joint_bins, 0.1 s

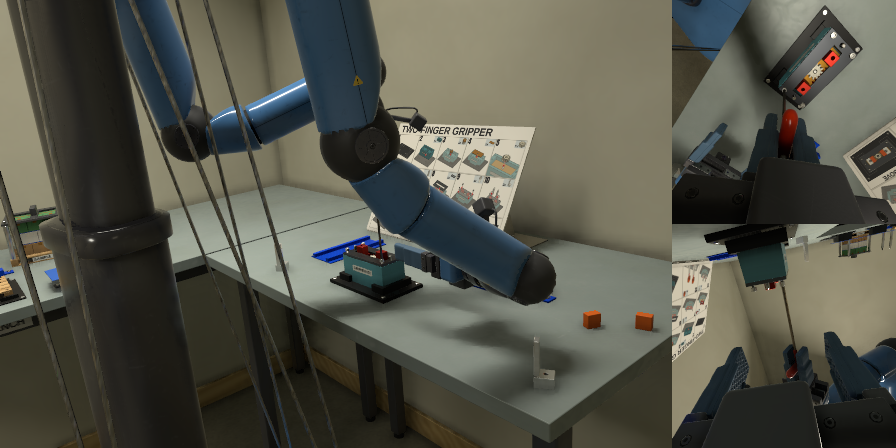R joints 31 0 53 79 -105 51, 355 -135 921, 22 98 0, -98 22 0, 80. L joints -40 5 105 0 -109 150, 371 -28 995, 0 -1 -100, 94 34 0, 16. Torso joints 843. Base. Camera -410 -699 1238, 68 68 -27, 68 -72 -10

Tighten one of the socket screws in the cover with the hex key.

128 128 128 128 128 128 218 128 128 128 128 129 128 24 128 128 128 128
